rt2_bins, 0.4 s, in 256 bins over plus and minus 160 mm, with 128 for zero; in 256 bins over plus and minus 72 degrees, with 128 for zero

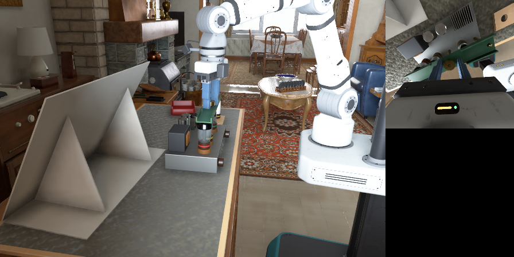R 435 411 1091, 1 0 -100, -23 -97 0, 37. Camera 201 1258 1333, 30 -89 -34, -95 -32 0

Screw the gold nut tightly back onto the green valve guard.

0 128 129 128 128 128 197 215
